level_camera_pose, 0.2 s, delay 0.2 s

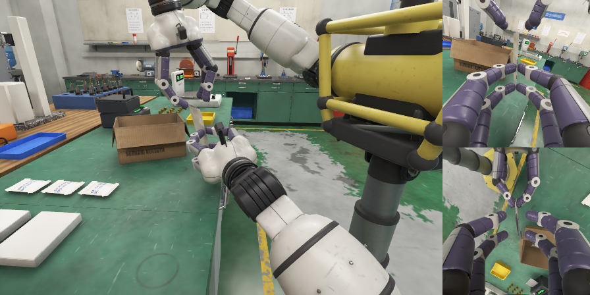R -92 122 748, 23 97 9, -90 24 -36, 46, tips 29 -36 234, 29 36 234, -29 36 234, -29 -35 235. L -43 258 718, -36 0 93, 91 -24 34, 0, tips 29 14 235, 29 -11 234, -29 -14 235, -29 11 235. Camera 376, 0 36 93, 100 -1 0
R477530437523597509410524464046t500500500i500500500m500500500r500500500 L489564429464500593591476534000t500500500i500500500m500500500r500500500

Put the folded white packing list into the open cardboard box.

R478538438523597508412524460047 Lt500496499i500504499m500505498r500494498
